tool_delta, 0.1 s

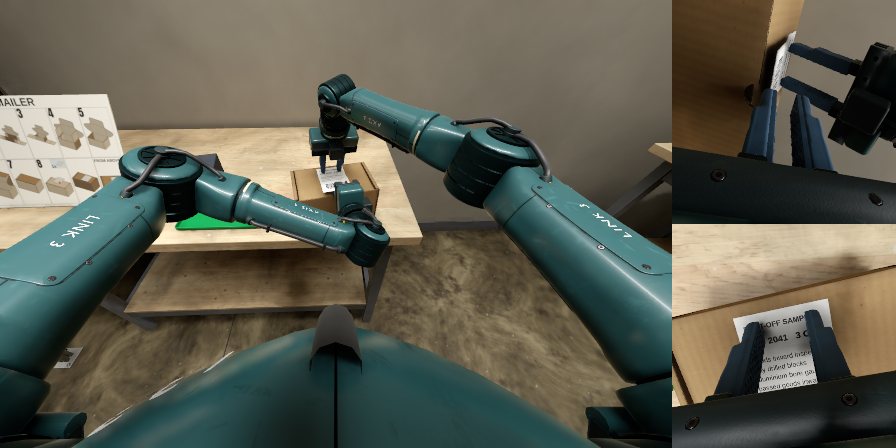R -14 346 542, -8 95 30, 98 1 22, 34. L 7 336 426, -21 22 95, -5 -97 22, 13. Base. Head 0 47. Camera 466, 0 73 68, 100 0 0

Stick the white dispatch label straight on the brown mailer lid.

R498501498501499500499 L524505491500500500500 B500500500 E500499
